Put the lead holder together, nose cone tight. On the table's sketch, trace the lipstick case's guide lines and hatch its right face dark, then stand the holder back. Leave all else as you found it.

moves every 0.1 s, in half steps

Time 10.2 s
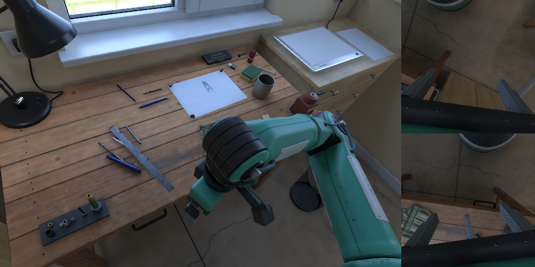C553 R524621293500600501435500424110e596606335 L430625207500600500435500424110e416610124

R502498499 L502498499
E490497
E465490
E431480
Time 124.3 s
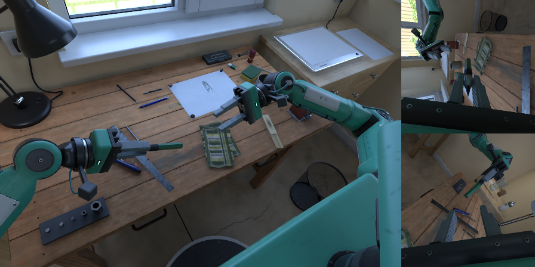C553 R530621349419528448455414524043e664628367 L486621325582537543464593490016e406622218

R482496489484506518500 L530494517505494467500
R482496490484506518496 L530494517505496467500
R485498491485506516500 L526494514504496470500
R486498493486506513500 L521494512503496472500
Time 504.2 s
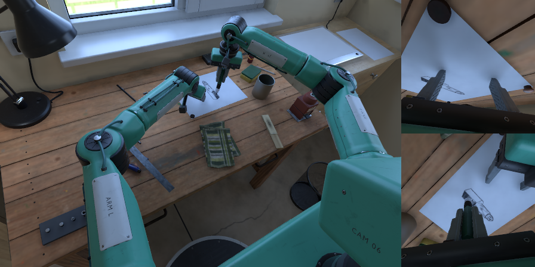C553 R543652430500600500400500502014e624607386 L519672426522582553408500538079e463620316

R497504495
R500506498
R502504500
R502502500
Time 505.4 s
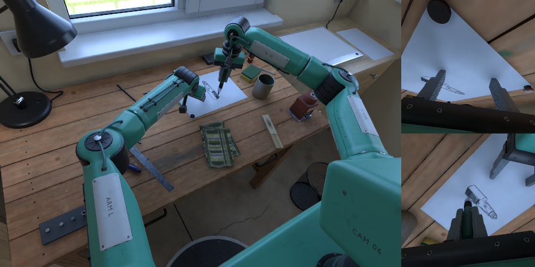C553 R546653433500600500400500502014e626608386 L519672426522582553408500538079e463620316

R500496498
R498490498
R487490490
R476494482
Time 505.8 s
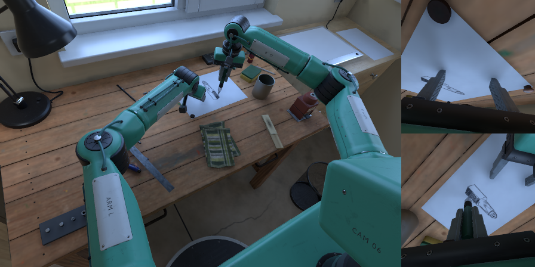C553 R545652432500600500400500502014e625607386 L519672426522582553408500538079e463620316

R480500483
R491502491
R499502496
hold
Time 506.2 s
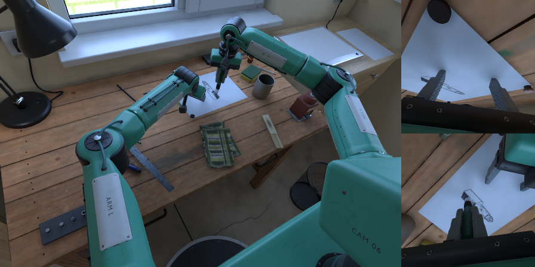C553 R543653430500600500400500502014e624608386 L519672426522582553408500538079e463620316

hold
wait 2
R498502498
R498504498
R500504498
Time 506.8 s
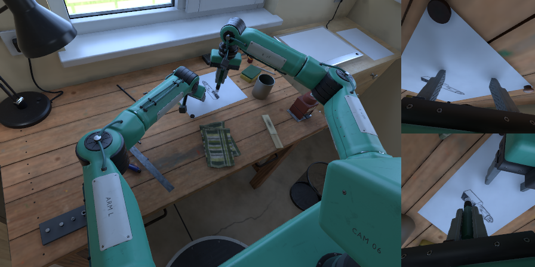C553 R543653430500600500400500502014e624608386 L519672426522582553408500538079e463620316

R502504500
R506504503
R511502508
R513504508
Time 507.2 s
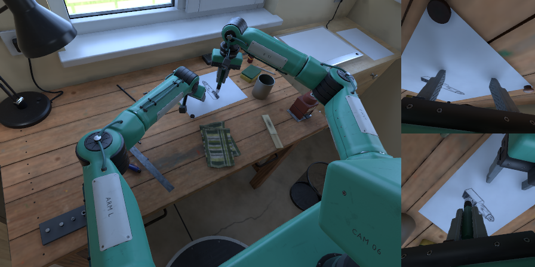C553 R544653431500600500400500502014e625608386 L519672426522582553408500538079e463620316

R513504508
R511504508
R511506508
hold
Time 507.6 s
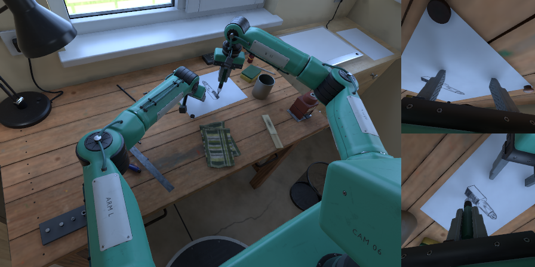C553 R546653433499600500400499502014e626608386 L519672426522582553408500538079e463620316

R504504501
R502498500
R498494498
R486492488
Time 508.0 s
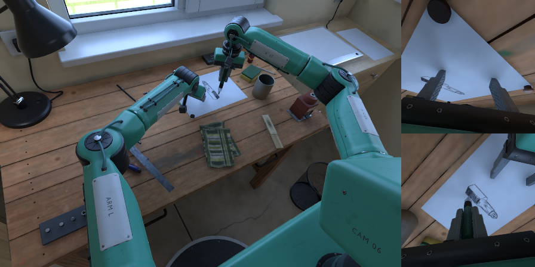C553 R546653433500600500400500502014e626608386 L519672426522582553408500538079e463620316

R477492480
R480498483
R489502490
R497504495
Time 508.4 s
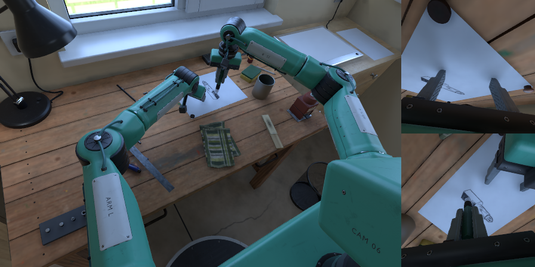C553 R542653430500600500400500502014e624608386 L519672426522582553408500538079e463620316

R500506498
hold
R504502501
R507502505
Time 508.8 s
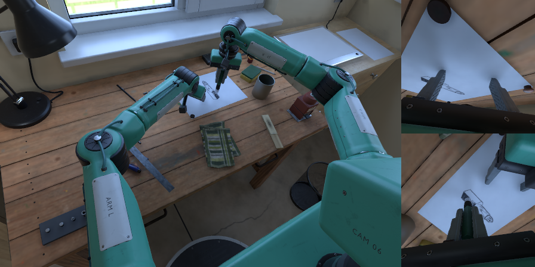C553 R543653430500600500400500502014e624608386 L519672426522582553408500538079e463620316

R509502507
R511502508
R511502506
R511502506
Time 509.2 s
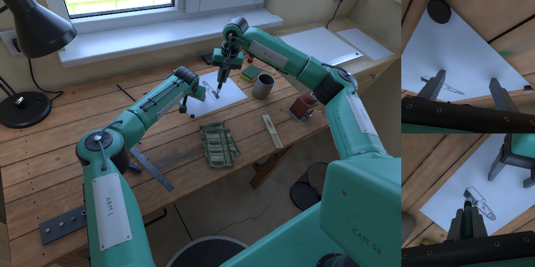C553 R545653432500600500400500502014e625608386 L519672426522582553408500538079e463620316

R511504506
R507504505
R504502503
R500496498
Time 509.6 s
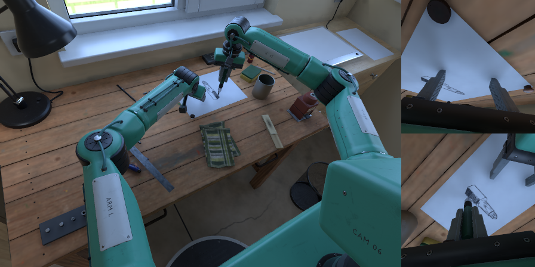C553 R546653433500600500400500502014e626608386 L519672426522582553408500538079e463620316

R497492495
R486490488
R478494483
R480498485
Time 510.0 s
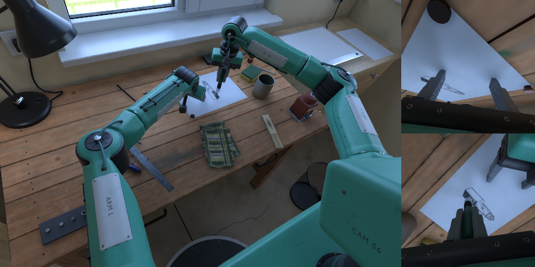C553 R543652431500600500400500502014e624608386 L519672426522582553408500538079e463620316

R489502492
R498506498
R500506498
R500504500
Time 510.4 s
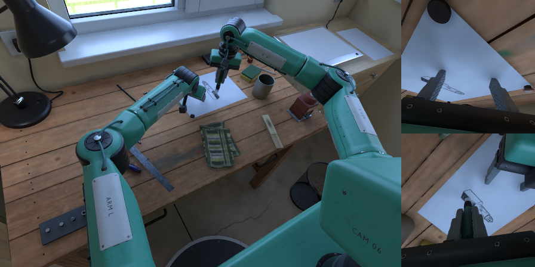C553 R542653430500600500400500502014e624608386 L519672426522582553408500538079e463620316

R502502500
R506502503
R511502508
R513502508
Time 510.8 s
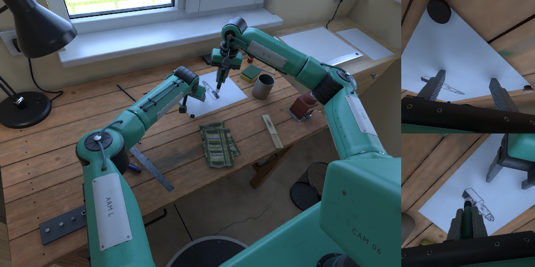C553 R544653432500600500400500502014e624608386 L519672426522582553408500538079e463620316

R511502506
R511502506
R511502506
hold
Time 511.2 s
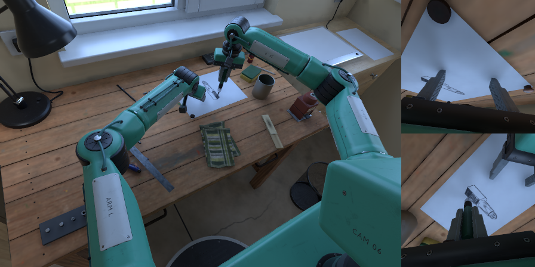C553 R546653433499600500400499502014e626608386 L519672426522582553408500538079e463620316

R502500500
R500496498
R497490495
R485490490
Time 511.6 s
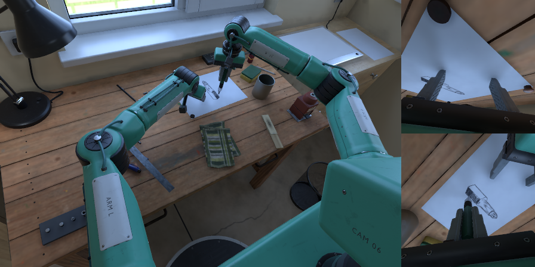C553 R546652433500600500400500502014e626608386 L519672426522582553408500538079e463620316

R476494484
R480500487
R489502492
R497506495
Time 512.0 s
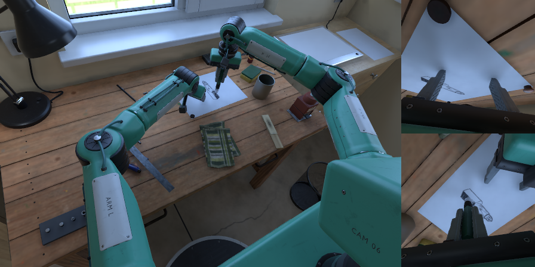C553 R542653431500600500400500502014e623608386 L519672426522582553408500538079e463620316

R500506498
hold
R502502500
R506502503
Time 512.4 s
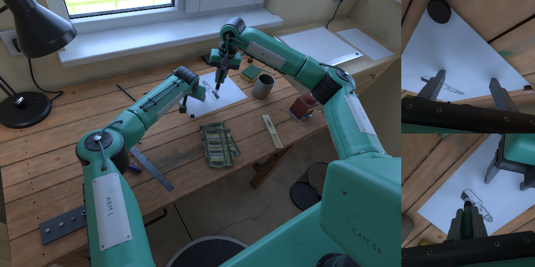C553 R542653431500600500400500502014e624608386 L519672426522582553408500538079e463620316

R509502505
R511502508
R511502508
R511502506
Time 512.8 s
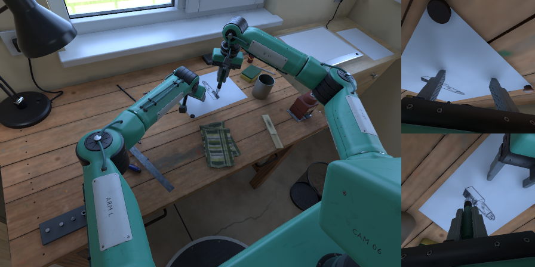C553 R545653432500600500400500502014e625608386 L519672426522582553408500538079e463620316

R511502506
R508502503
hold
R500496500
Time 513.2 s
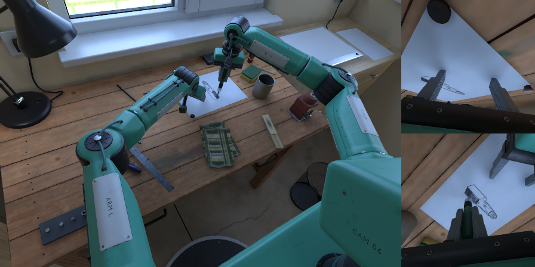C553 R546653433500600500400500502014e626608386 L519672426522582553408500538079e463620316

R498490498
R485490490
R476494482
R480498485
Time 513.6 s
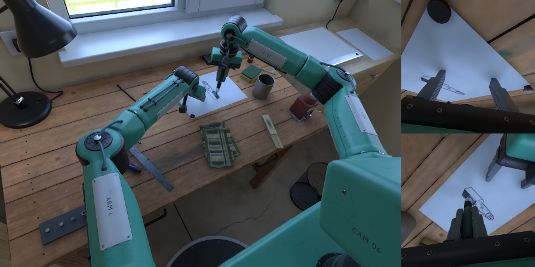C553 R543652431500600500400500502014e624608386 L519672426522582553408500538079e463620316

R489500492
hold
R498500498
hold
hold
R500498498
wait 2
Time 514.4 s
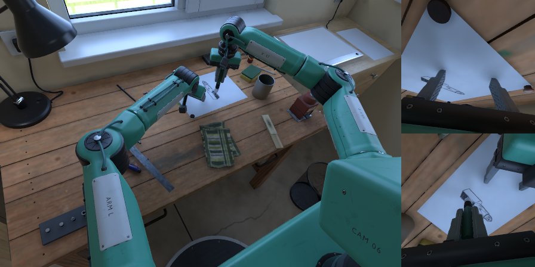C553 R542652431500600500400500502014e623608386 L519672426522582553408500538079e463620316

R500502498
R500506498
hold
R502502500
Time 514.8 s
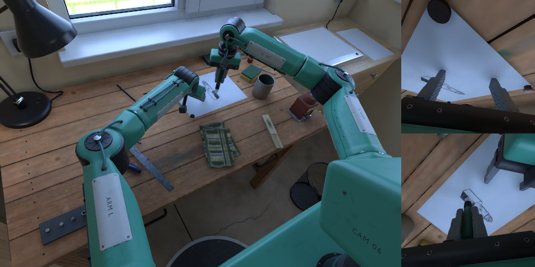C553 R542653431500600500400500502014e623608386 L519672426522582553408500538079e463620316

R506502503
R509502505
R513502508
R513502508
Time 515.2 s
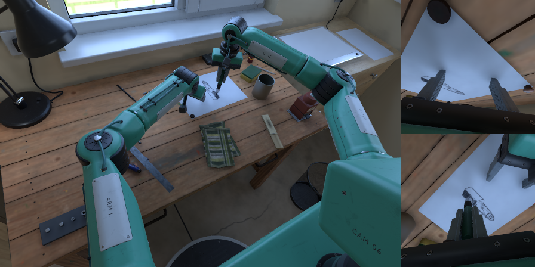C553 R544653432500600500400500502014e624608386 L519672426522582553408500538079e463620316

R511502508
R509504507
hold
R504502501
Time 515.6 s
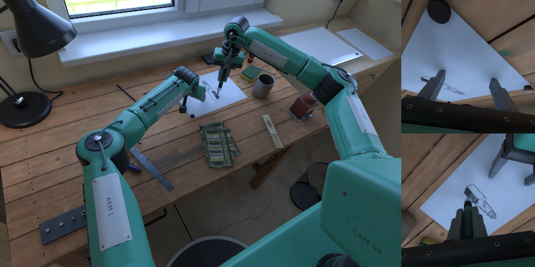C553 R545653433499600500400499502014e625608386 L519672426522582553408500538079e463620316

R502496500
R498492498
R485490490
R476492482
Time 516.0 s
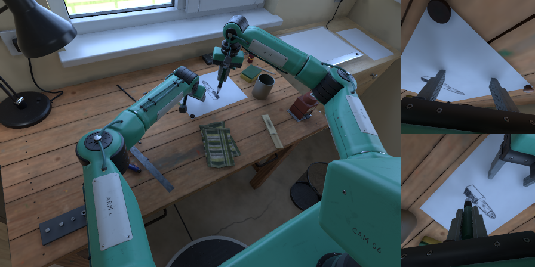C553 R544652432500600500400500502014e624608386 L519672426522582553408500538079e463620316

R480496485
R491502491
R497506495
R498508498
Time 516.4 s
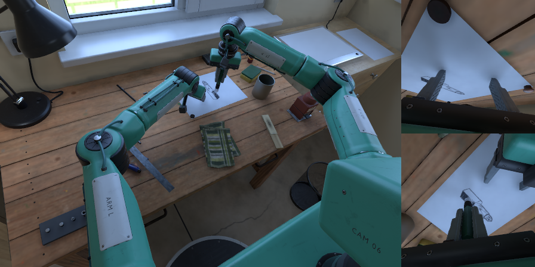C553 R542653431500600500400500502014e623608386 L519672426522582553408500538079e463620316

R500504498
R502502498
R506502503
R509502505
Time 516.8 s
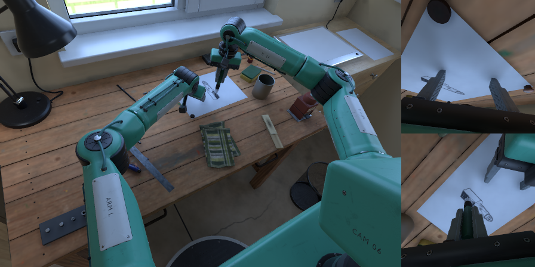C553 R543653431500600500400500502014e623608386 L519672426522582553408500538079e463620316

R513502508
R513502508
R511502508
R511502508
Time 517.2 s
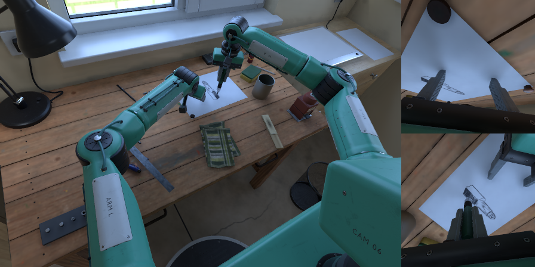C553 R545653433499600500400499502014e625608386 L519672426522582553408500538079e463620316

R507502505
hold
R498496498
R495490495
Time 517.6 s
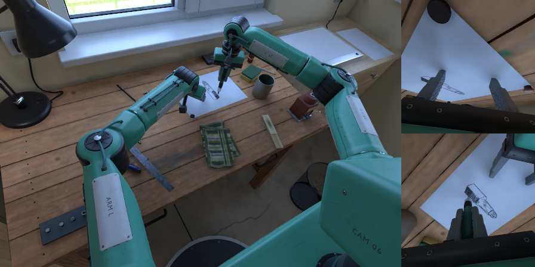C553 R546653434500600500400500502014e625608386 L519672426522582553408500538079e463620316

R486490488
R478494483
R482498485
R491502493
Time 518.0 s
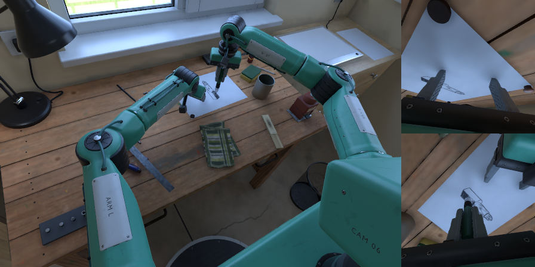C553 R542652431500600500400500502014e623608386 L519672426522582553408500538079e463620316

R497506495
R499506496
R500504498
R502502500
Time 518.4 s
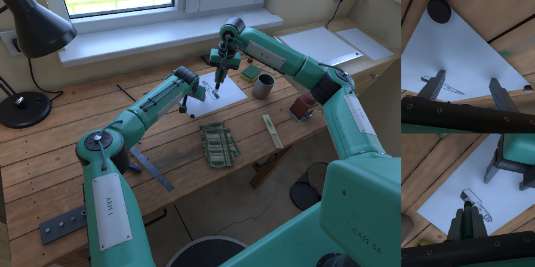C553 R542653431500600500400500502014e623608386 L519672426522582553408500538079e463620316

R506502503
R509504505
R513504508
R515504508
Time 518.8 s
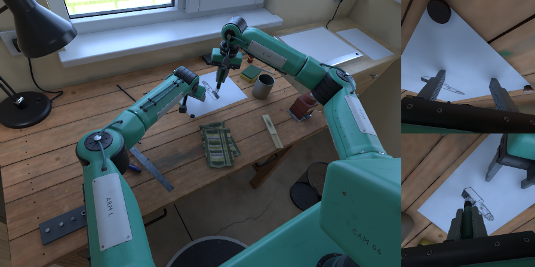C553 R544653432499600500400499502014e624608386 L519672426522582553408500538079e463620316

R513504508
R511504508
R507504505
R506502503
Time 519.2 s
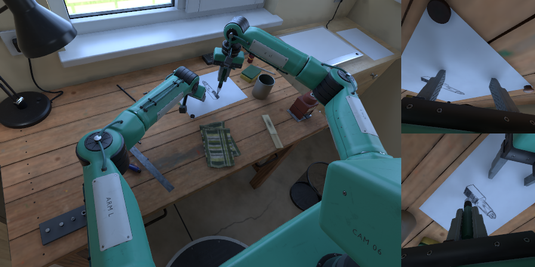C553 R545653433499600500400499502014e625608386 L519672426522582553408500538079e463620316

R502498500
R500492498
R487492490
R478494483
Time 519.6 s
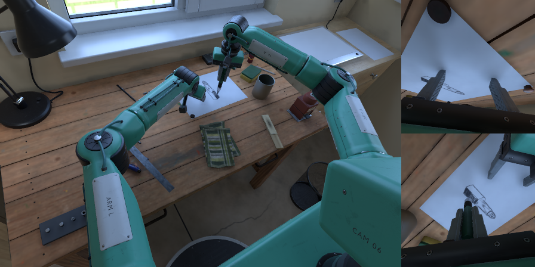C553 R544652432500600500400500502014e624608386 L519672426522582553408500538079e463620316

R480500485
R491502493
R497506495
R498506498
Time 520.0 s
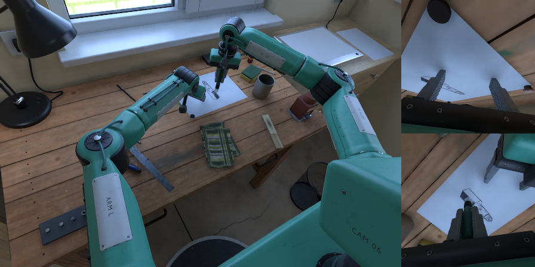C553 R542653431500600500400500502014e623608386 L519672426522582553408500538079e463620316

hold
R502504500
R506504503
R511504508
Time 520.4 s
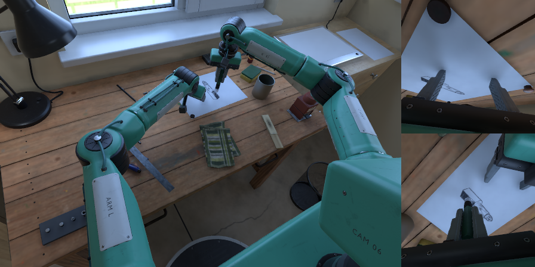C553 R543653432500600500400500502014e623608386 L519672426522582553408500538079e463620316

R513502510
R513502510
R511502508
R511502508
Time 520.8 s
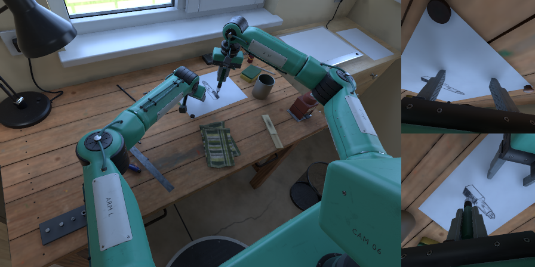C553 R545653433500600500400500502014e624608386 L519672426522582553408500538079e463620316

hold
R504502501
R500496498
R497490495
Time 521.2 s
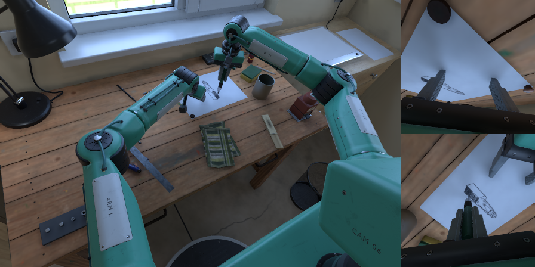C553 R545653434500600500400500502014e625608386 L519672426522582553408500538079e463620316

R486488488
R476492482
R482498485
R491502491
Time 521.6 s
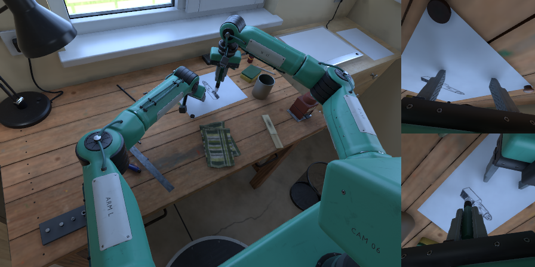C553 R542652431500600500400500502014e623608386 L519672426522582553408500538079e463620316

R497502495
hold
hold
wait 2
R500504498
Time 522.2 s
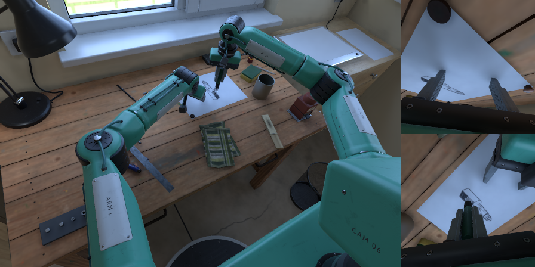C553 R542652431500600500400500502014e623608386 L519672426522582553408500538079e463620316

R500506498
R502504498
R502502500
R506502503
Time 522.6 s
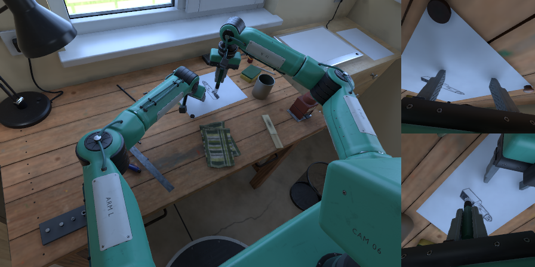C553 R542653431500600500400500502014e623608386 L519672426522582553408500538079e463620316

R511502508
R513502508
R513502508
R511502508
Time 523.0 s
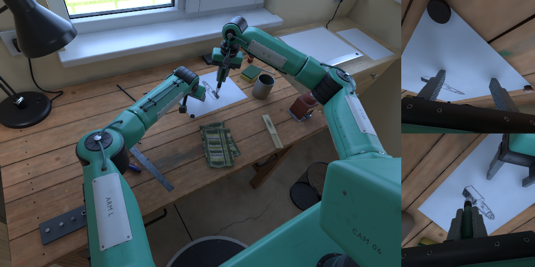C553 R544653433499600500400499502014e624608386 L519672426522582553408500538079e463620316

R511502508
R507502505
hold
R500496500
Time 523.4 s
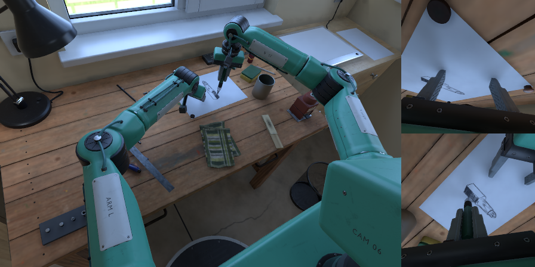C553 R545653434500600500400500502014e625608386 L519672426522582553408500538079e463620316

R499490496
R486490488
R476494482e482492501
R480500485 Le508508503
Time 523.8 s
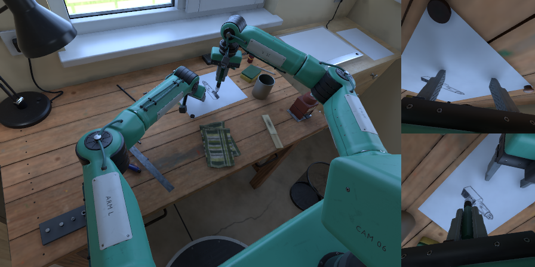C553 R542652432500600500400500502014e623607386 L519672426522582552408500538079e463619316

R491502491e492500501
R497506495
R498502500
R500508498
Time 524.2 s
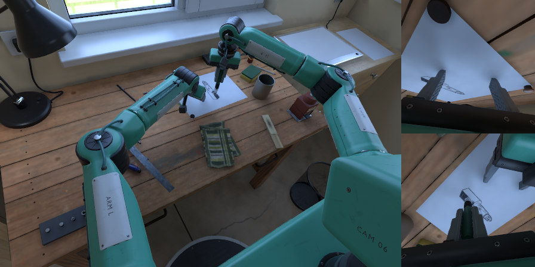C553 R542653431500600500400500502014e623607386 L519672426522582553408500538079e463619316

R502504500
R508504503
R511504506
R513504508
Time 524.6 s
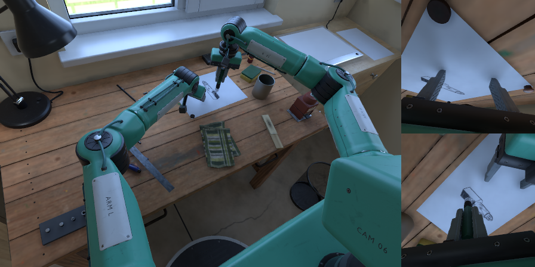C553 R543653432499600500400499502014e623608386 L519672426522582553408500538079e463619316

R513502510
R513502510
R511502508
R507502505
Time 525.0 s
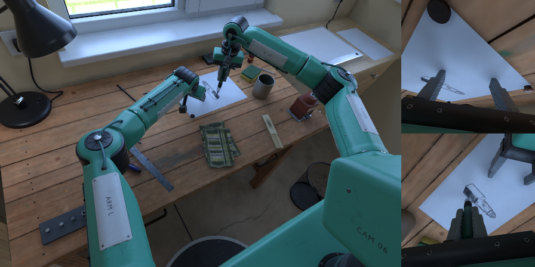C553 R545653434500600500400500502014e624607386 L519672426522582553408500538079e463619316

hold
R502496498
R499490496
R488490488
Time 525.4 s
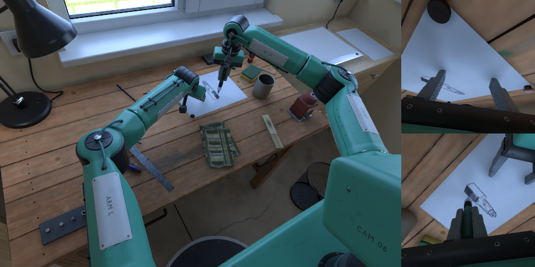C553 R545652434500600500400500502014e625607386 L519672426522582553408500538079e463619316

R476494482
R480498485
R491502493
R499504496
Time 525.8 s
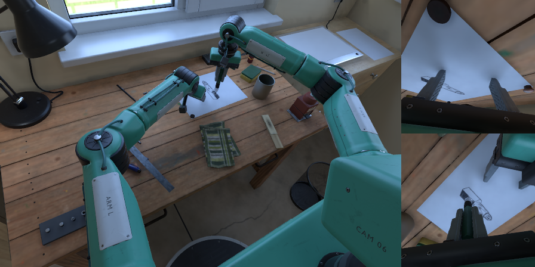C553 R542652432500600500400500502014e623607386 L519672426522582553408500538079e463619316

R498506498
hold
R502500500
R506502503
